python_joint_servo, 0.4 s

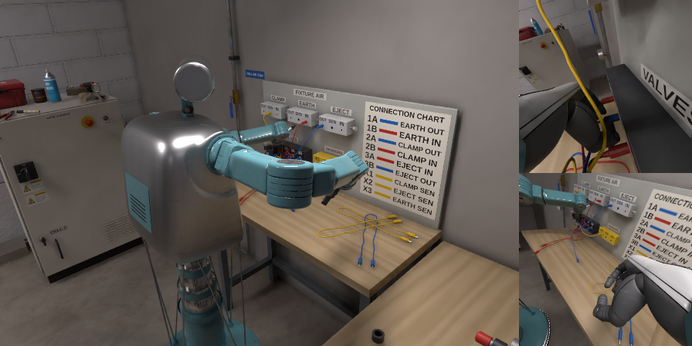R joints 67 111 -71 126 130 -45 -19, 315 -351 230, -18 39 -90, 91 42 0, 8, tips 17 30 106, 18 63 108, 7 44 74. L joints 67 9 -49 52 0 -102 133, 662 274 124, 43 11 -90, 20 -98 -2, 8, tips 20 -30 106, 18 -64 108, 6 -43 74. Torso joints 317. Base. Camera -460 -1013 790, 56 72 -41, 77 -64 -6
right.servo_j([1.161, 1.945, -1.243, 2.205, 2.264, -0.792, -0.332])
right.gripper.move(0.008)
right.move_thumb(0.017, 0.030, 0.106)
right.move_index(0.018, 0.063, 0.108)
right.move_middle(0.007, 0.044, 0.074)
left.servo_j([1.170, 0.161, -0.856, 0.909, 0.001, -1.782, 2.314])
left.gripper.move(0.008)
left.move_thumb(0.020, -0.030, 0.106)
left.move_index(0.018, -0.064, 0.108)
left.move_middle(0.006, -0.043, 0.074)
torso.move(0.317)
base.move(0.000, 0.000, 0.000)

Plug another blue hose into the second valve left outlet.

right.servo_j([1.161, 1.946, -1.243, 2.206, 2.263, -0.792, -0.331])
right.move_thumb(0.017, 0.030, 0.107)
left.servo_j([1.109, 0.265, -0.877, 1.181, 0.041, -1.938, 2.335])
left.gripper.move(0.010)
left.move_thumb(0.017, -0.029, 0.106)
left.move_index(0.018, -0.063, 0.107)
